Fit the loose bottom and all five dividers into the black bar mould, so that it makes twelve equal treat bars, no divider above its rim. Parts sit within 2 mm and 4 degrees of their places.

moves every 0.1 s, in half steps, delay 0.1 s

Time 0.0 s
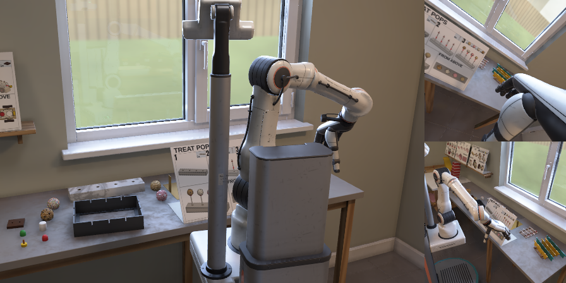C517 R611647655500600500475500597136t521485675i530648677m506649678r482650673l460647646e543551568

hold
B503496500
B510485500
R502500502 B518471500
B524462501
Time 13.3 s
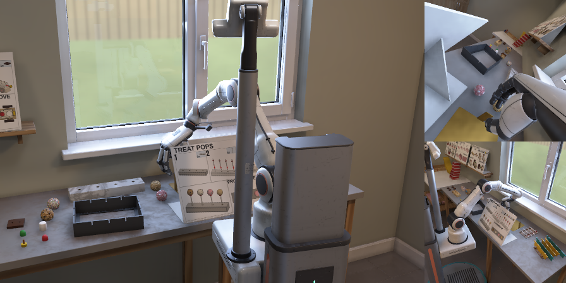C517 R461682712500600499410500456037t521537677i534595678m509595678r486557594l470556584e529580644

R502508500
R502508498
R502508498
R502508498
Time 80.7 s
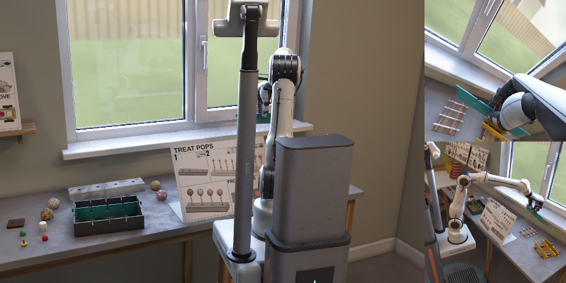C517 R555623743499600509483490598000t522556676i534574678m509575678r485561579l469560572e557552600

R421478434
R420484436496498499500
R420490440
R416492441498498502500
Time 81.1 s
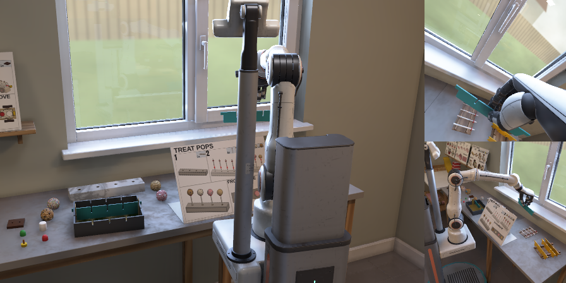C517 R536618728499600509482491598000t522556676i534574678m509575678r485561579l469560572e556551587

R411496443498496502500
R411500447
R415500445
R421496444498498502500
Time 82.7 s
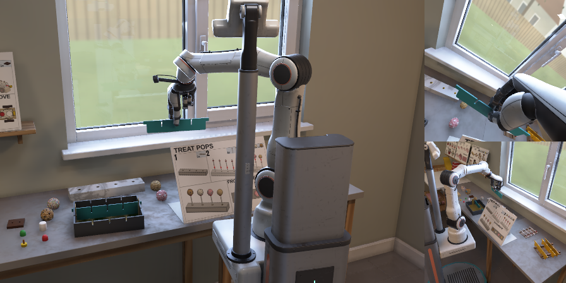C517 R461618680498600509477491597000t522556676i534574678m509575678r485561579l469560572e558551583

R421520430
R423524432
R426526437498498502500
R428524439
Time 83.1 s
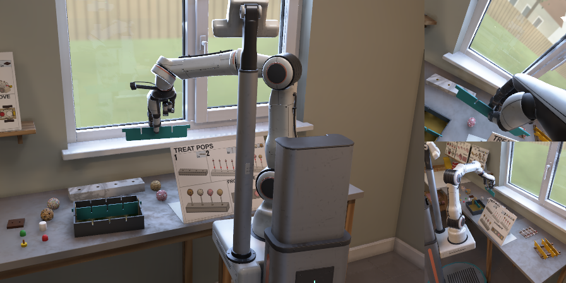C517 R441623664498600509475491596000t522556676i534574678m509575678r485561579l469560572e551551587

R426524437498496502500
R426528437
R426534437
R428540437498498500500
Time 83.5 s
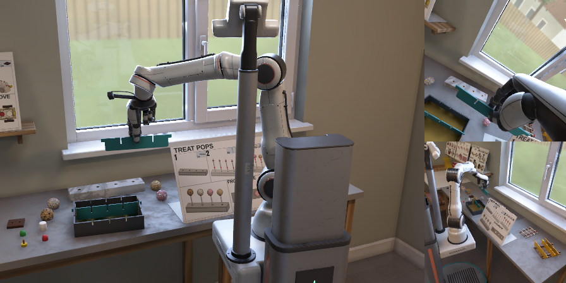C517 R426628651498600508474491596000t522556676i534574678m509575678r485561579l469560572e539553589

R436552438498496502500
R449564444498496502500
R460576454
R463588460496498501500
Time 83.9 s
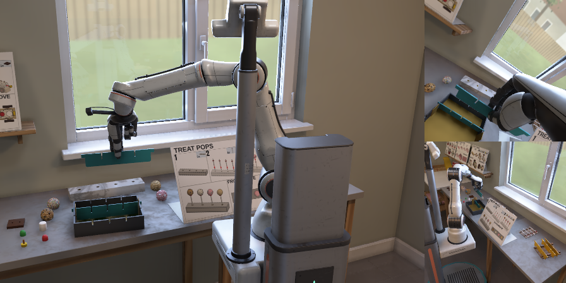C517 R412643637498600508472492596000t522556676i534574678m509575678r485561579l469560572e527556589

R467596465
R474596472
R484588482
R495572493
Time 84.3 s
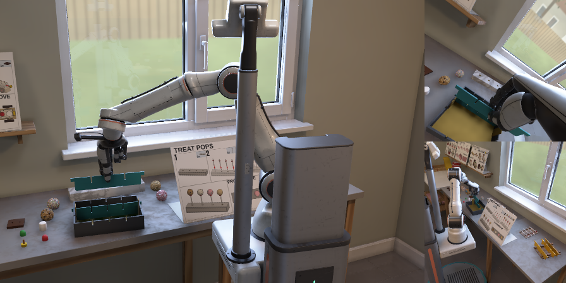C517 R406662631498600506472494596000t522556676i534574678m509575678r485561579l469560572e516561588

R500550498
R502534500
R504516501
R504504501
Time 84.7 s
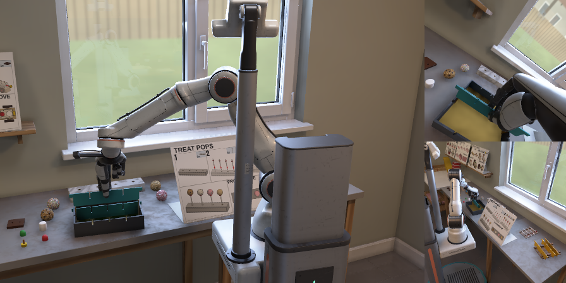C517 R405673630498600506471494596000t522556676i534574678m509575678r485561579l469560572e512563588

hold
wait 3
R504498503
R506498503
hold
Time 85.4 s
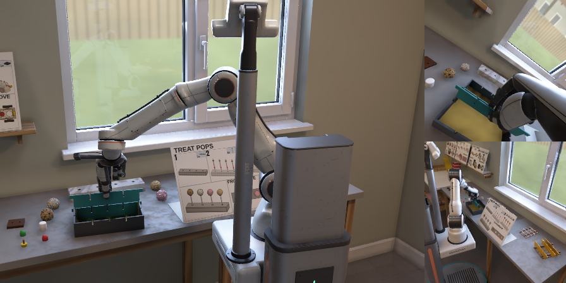C517 R405673631498600506472494596000t522556676i534574678m509575678r485561579l469560572e513562588

hold
hold
R502500500i497491496m500493496
R502504498502498502500
R502508498503498505500
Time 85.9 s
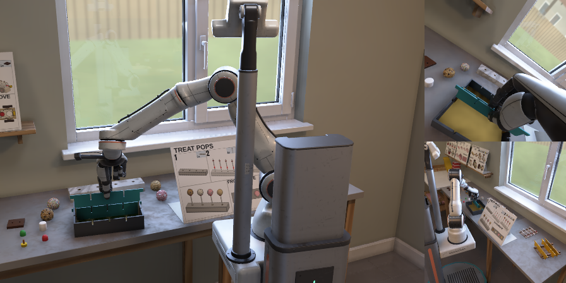C517 R405674631497600506471493595000t522556676i533574678m510575678r485561579l469560572e513562588

R502510498504500503500
R502510500
R502510500
R502508500
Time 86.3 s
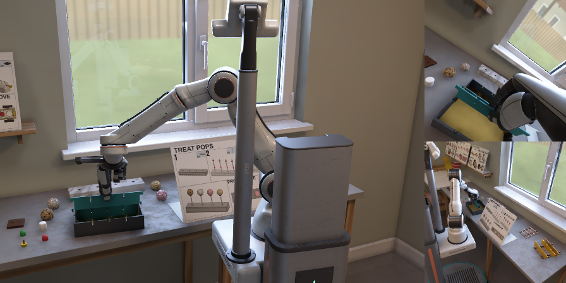C517 R405677631496600508471491595000t522556676i533575678m510575678r485561579l469560572e512563588

R502508500
R502510500
R502510500
R502508500
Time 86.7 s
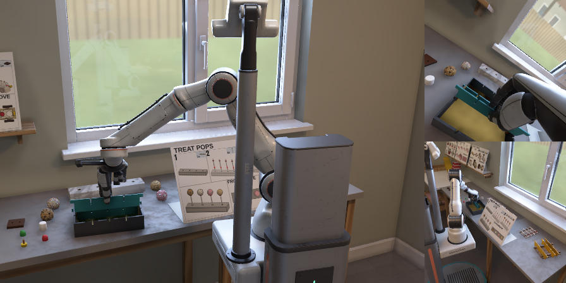C517 R405679631496600508471491595000t522556676i533575678m510575678r485561579l469560572e511564588

R502508500
R502510500
R502510500
R502508500
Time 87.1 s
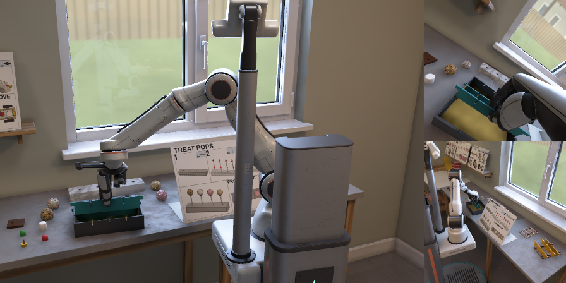C517 R405681631496600508471491595000t522556676i533575678m510575678r485561579l469560572e510564588

R500508500
R500508500
R502510500
R504510501
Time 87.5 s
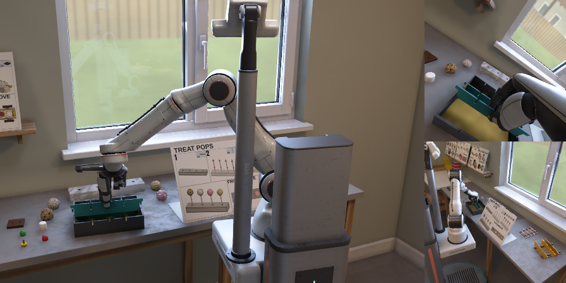C517 R405684631496600508471491595000t522556676i533575678m510575678r485561579l469560572e508565588

R504510501
R502508500
R502508500
R502510500
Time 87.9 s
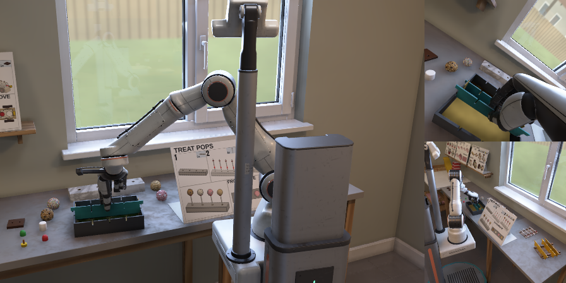C517 R405686631496600508471491595000t522556676i533574678m510575678r485561579l469560572e507566589

R502510500
R500510500
R500510500
R502496500
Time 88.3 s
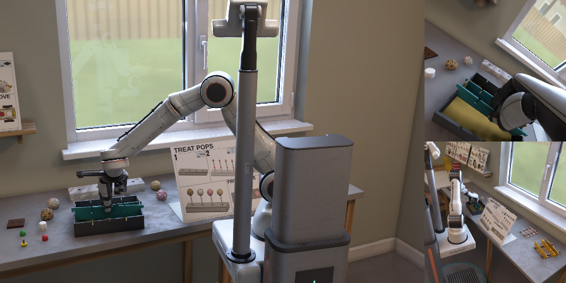C517 R405689631496600508471491595000t521556676i533574678m510575678r485561579l469560572e506567589

hold
R500494500
hold
Rt503517494i499492497m498492497
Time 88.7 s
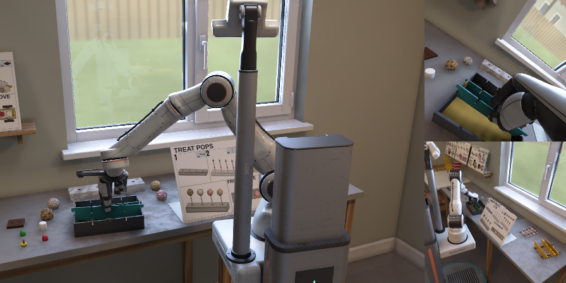C517 R405688631496600508471491595000t521556676i533574678m509575678r485561579l469560572e507566589

hold
R500498498
hold
R502498498
R502500498502502498500
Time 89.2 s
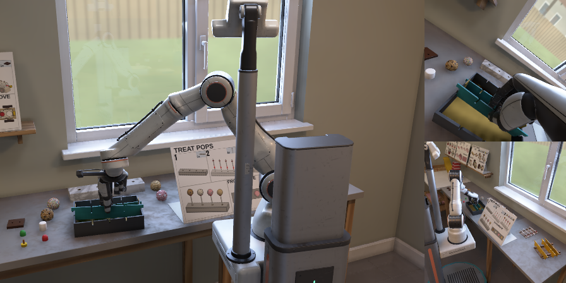C517 R405688631496600508471491595000t521556676i534574678m508575678r485561579l469560572e507566589

R500502498503502496500
R498504500501500496500
R498504500501498496500
R502496500500500500500
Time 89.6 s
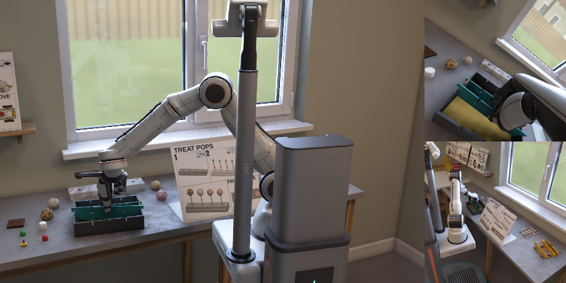C517 R405688631498600509472491595000t521556676i534574678m508575679r485561579l469560572e505567588

hold
hold
hold
hold
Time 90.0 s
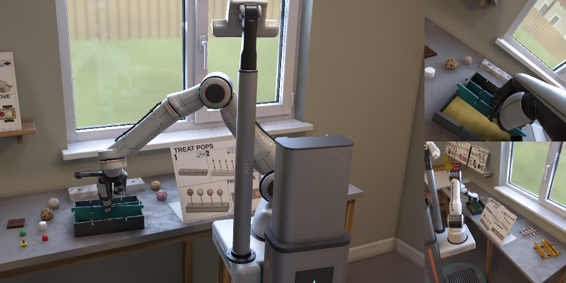C517 R405688631498600509472491596000t521556676i534574678m508575679r485561579l469560572e505567588

hold
R500496500503500496500
R498492500503500494500
R500490498503500494500
R500490498503500494500
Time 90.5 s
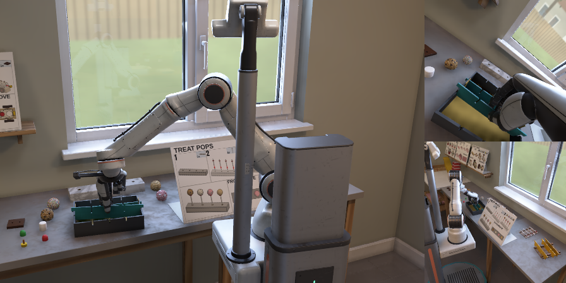C517 R405687631501599511472490595000t521556676i534574678m508575679r485561579l469560572e505568588

R502492500
R502494500501500496500
R504498501
hold
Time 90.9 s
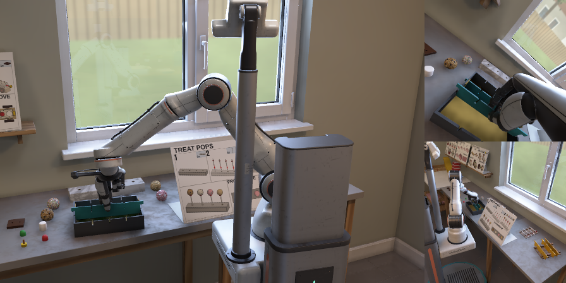C517 R405686631504599511471490595000t521556676i534574678m508575679r485561579l469560572e504568588

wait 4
R504500501
R504502501
R504504501
R504508501
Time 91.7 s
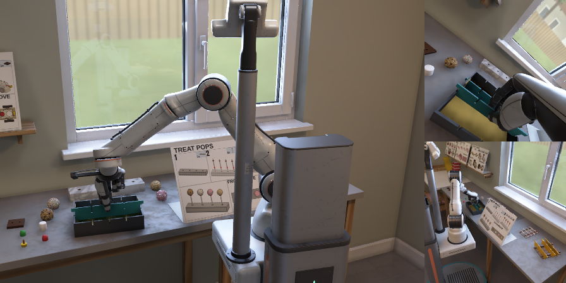C517 R405686631504599511471490595000t522556676i534574678m508575679r485561579l469560572e504568588

R502510500
R502496500
hold
R502492500
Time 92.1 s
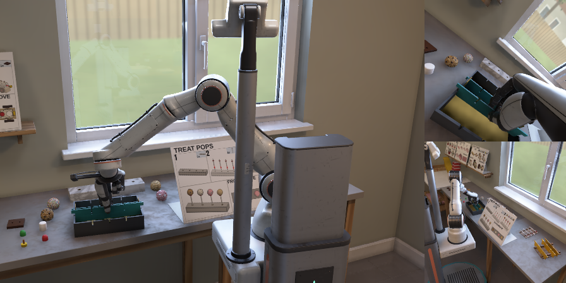C517 R405686631504599511471490595000t522556676i534575678m508575679r485561579l469560572e504568588

hold
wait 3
R504500501
R502502500
R502504500
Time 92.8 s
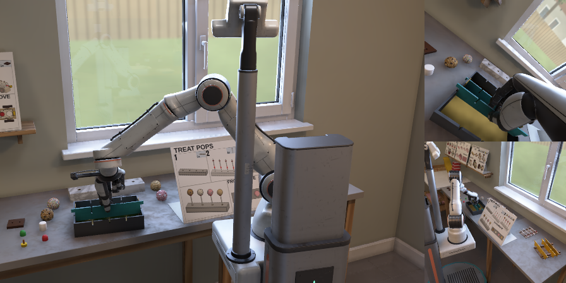C517 R405687631504599511471490595000t522556676i534575678m508575679r485561579l469560572e503568588

R504504501
R504506501t503517494m500491495
R504508501
R504510501
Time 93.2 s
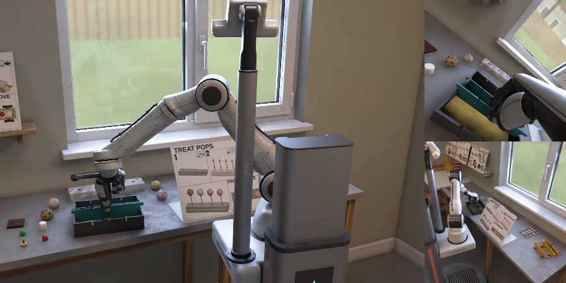C517 R405689631504599511471490595000t522556676i534575678m509575678r485561579l469560572e503569588

R504508501
R504508501
R502506500
R502504500
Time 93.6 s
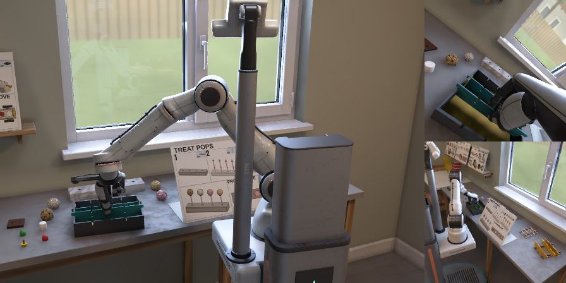C517 R405691631504599511471490595000t522556676i534574678m509575678r485561579l469560572e502570588

R502502500
hold
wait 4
R502500500
R502502500
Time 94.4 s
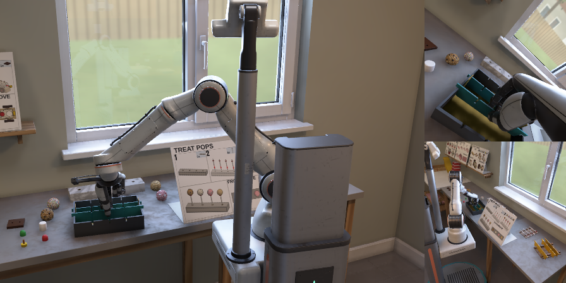C517 R405691631504599511471490595000t522556676i534574678m509575678r485561579l469560572e502570588

R502506500
R502508500
R502506500
R502504500
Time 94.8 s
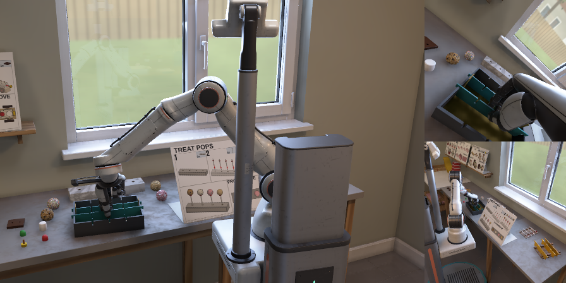C517 R405693631504599511471490595000t522556676i534574678m509575678r485561579l469560572e501571588

R502502500
R502502500
R502502500
R500502500
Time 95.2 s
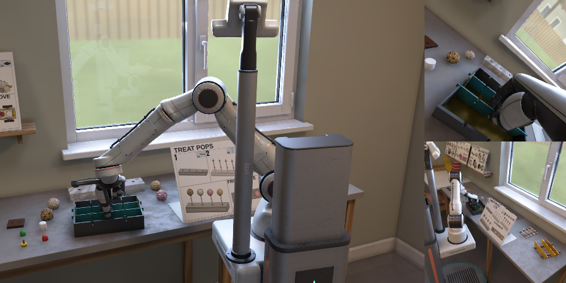C517 R405694631504599511471490595000t522556676i534574678m509575678r485561579l469560572e500571588

R500504500
R502504500
R502498500
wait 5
Rt502514496i498493498m499493497
Rt501505498i499497499m500497499
Rt500499500i500501500m500501500
Rt500499500
Rt500499500i500502500m500502500
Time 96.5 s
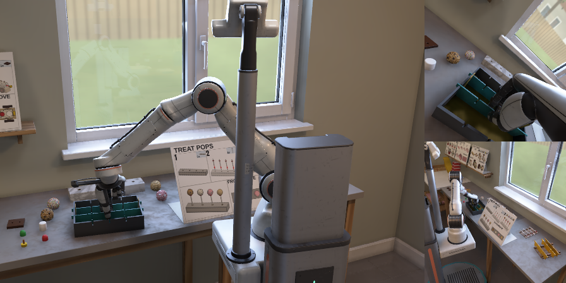C517 R405694631504599511471490595001t522554677i534576678m509576679r485561579l469560572e500571588

Rt500498500i500502500m500502500
Rt500495500i500507500m500506500r500499501l500499501
Rt500491500i500509500m500510500r500497504l501498505
Rt500494500m500508499r501495506l500498504
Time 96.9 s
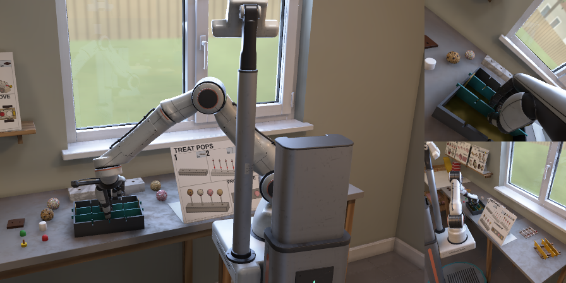C517 R405694631504599511471490595016t522547676i534584678m509584678r486559582l469558575e500571588

Rt500498500r500498509l501498508
Rr500499506l500499505
Rr500499504l500501504
Rr500500503l501500502
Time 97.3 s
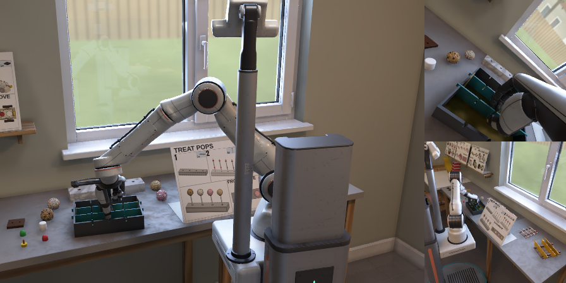C517 R405694631504599511471490595018t522547676i534586678m509586677r486556590l469557581e500571588

Rr500500503l501500502
Rr500500503
Rr500500502l500499502
R502492498
R502484498
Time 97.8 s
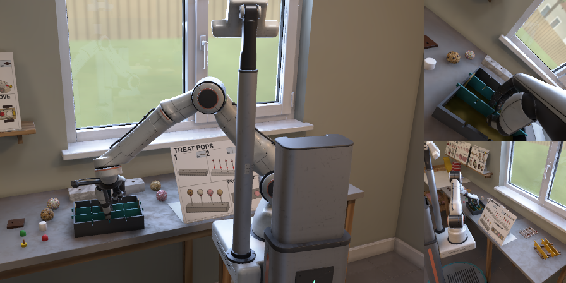C517 R405693631504599511471490595018t522547677i534586678m509586677r486557593l469556584e500571588

R500472500l501499501
R500462502
R504440503
R507416505500500502500m500499500
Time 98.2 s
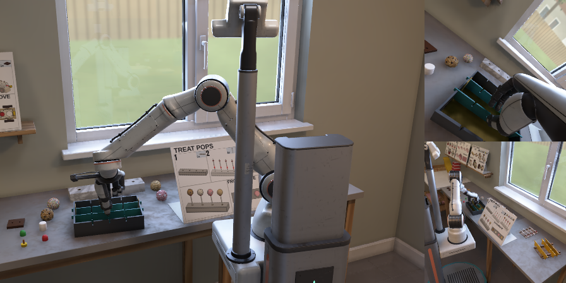C517 R405685631504599511471490595018t522547677i534586678m509586678r486557593l470555585e504568588

R509400520499500504500
R511396536499502504500t500501500i499499500
R515400547497502504500t500504499i499498499l500500499
R519402553497502504500t500501500i500499500m500499500l500501500
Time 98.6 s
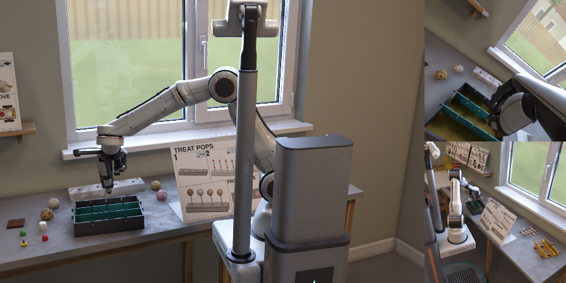C517 R407660639500599510472490596015t522549676i533584677m509585677r486557593l470555584e516561589

R526404560499502506500t500503499i500498499l500500499
R531408563499504506500t500508498i499496499m499496499r500501497l500501497
R541416565t501515495i499493498m499493497r500500496l501501496
R551426568t501514496i499494498r500500496l501501496
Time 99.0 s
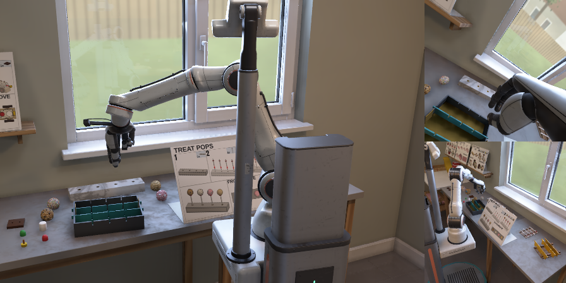C517 R413643651497600509474490596003t522556674i533580676m508582676r486557591l470556582e527556592

R567442566502502500500t499492503i501504502m500503502r500500503l500500502
R580454560502504500500i501506502r500500503
R586458559
R591462558r500500501l501499502
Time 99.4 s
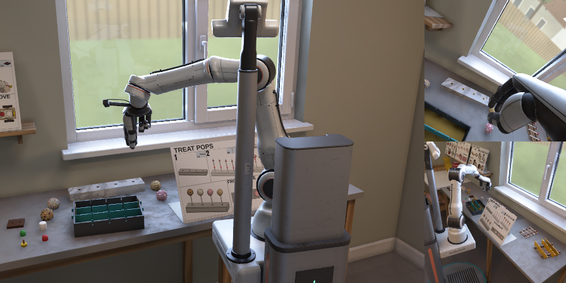C517 R430632666497599510476490597013t521550677i534584678m509584678r486557593l469556583e540553591

R594466552500502500500r500500501
R598468551
R598476551502504498500
R596484552
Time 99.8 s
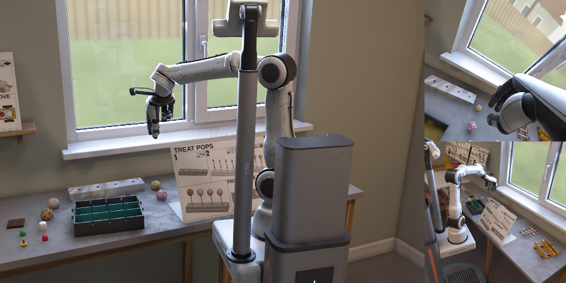C517 R450626677496599510477490597015t521549677i534584678m509584678r486557594l470555585e553551586

R598490551
R598492549500502498500
R596494552
R593496556500504498500
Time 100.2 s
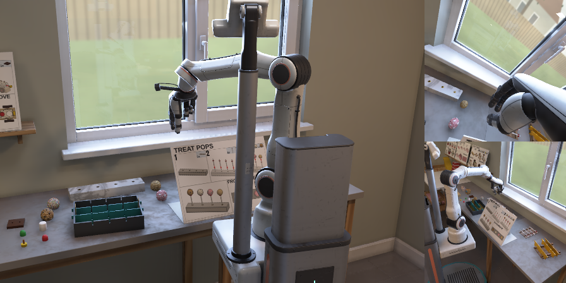C517 R474624690497600509478490597015t521549677i534584678m509584678r486557594l470555585e560551581

R595496556
R595494554
R599496557502504500500
R602500561
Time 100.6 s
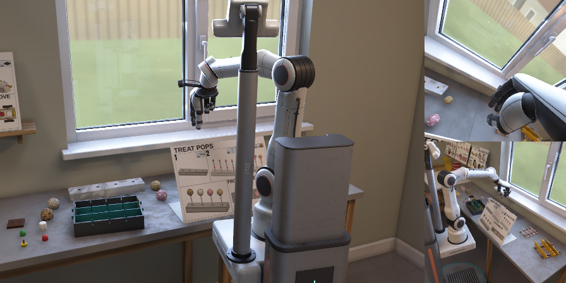C517 R492624701497600509480490597015t521549677i534584678m509584678r486557594l470555585e561552577

R601502559
R597504554502502498500
R594504552502504498500
R594502552
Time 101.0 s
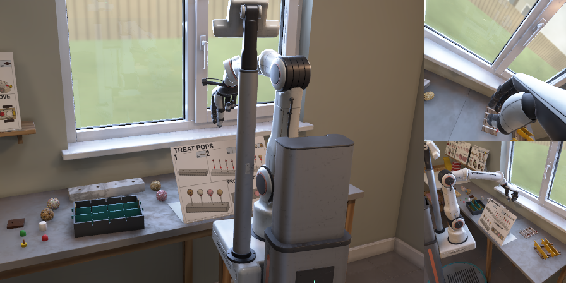C517 R516625715496600509481490598015t521549677i534584678m509584678r486557594l470555585e558551578

R596500550
R598500547502504498500
R601502545
R599502545
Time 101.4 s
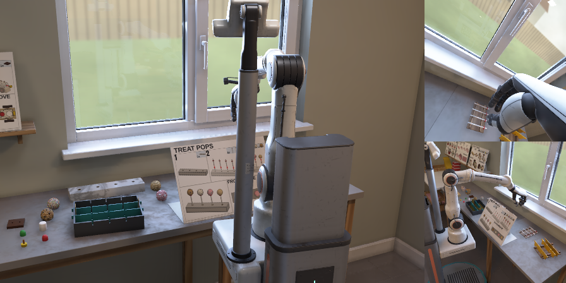C517 R538625726497599510482490598015t521549677i534584678m509584678r486557594l470555585e556551584

R601506543500504498500
R599512539
R602522535502504498500
R605530531
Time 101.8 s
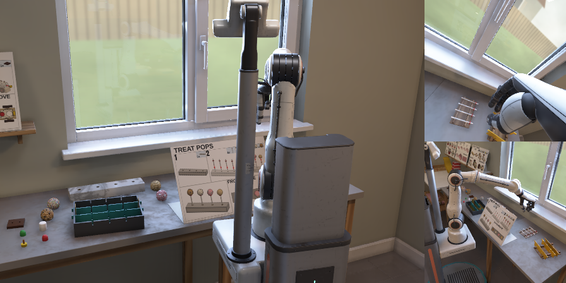C517 R560629735497599510484490598015t521549677i534584678m509584678r486557594l470555585e557552594

R601538531
R594542532502504498500
R591552529
R591556525
